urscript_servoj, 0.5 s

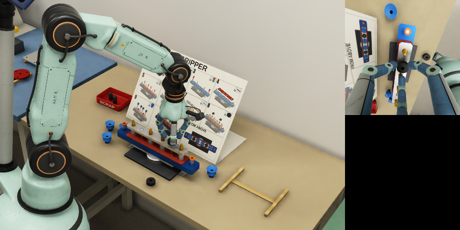R joints 17 -3 118 4 56 167, 337 -98 982, -1 1 -100, -99 10 1, 34, tips 0 -22 147, 19 11 147, -28 14 151. Torso joints 191. Base. Camera -428 -1112 1966, 49 65 -58, 81 -59 2
servoj([0.2910, -0.0481, 2.0565, 0.0727, 0.9687, 2.9143])
rq_move(194)
set_thumb([0.000, -0.022, 0.147])
set_index([0.019, 0.011, 0.147])
set_middle([-0.028, 0.014, 0.151])
set_torso([0.191])
set_base([0.000, 0.000, 0.0000])

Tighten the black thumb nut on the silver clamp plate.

servoj([0.2878, -0.0541, 2.0616, 0.0718, 0.9654, 1.9298])
rq_move(198)
set_middle([-0.022, 0.012, 0.148])
set_base([0.000, 0.000, -0.0002])
